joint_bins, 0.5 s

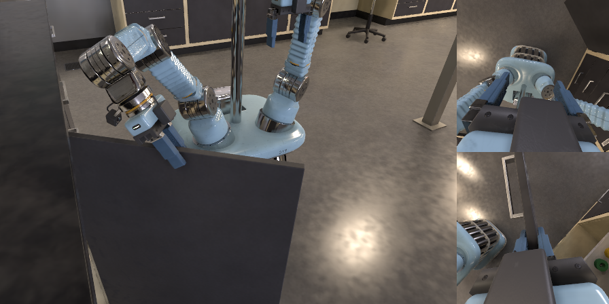R joints 37 21 21 55 5 88 -73, 546 -429 802, 34 43 -84, 79 -62 1, 23. L joints -59 20 -2 62 -11 114 53, 312 -26 928, 0 0 -100, 0 -100 0, 94. Torso joints 214. Camera 1078 -582 1203, -73 36 -58, 44 90 1

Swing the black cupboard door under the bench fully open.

145 108 144 162 136 133 99 45 128 128 128 128 128 128 128 255 128
